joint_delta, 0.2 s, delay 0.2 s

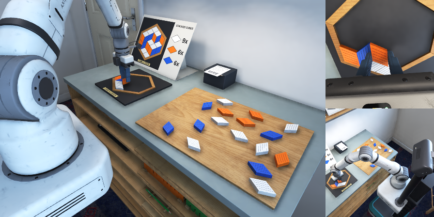R joints -40 50 90 0 40 41, 515 386 46, 0 0 -100, -1 -100 0, 33. Torso joints 530. Base. Camera 36 -431 466, 55 63 -54, 74 -67 -2

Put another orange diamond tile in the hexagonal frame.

R500506500500494500498 B500500500
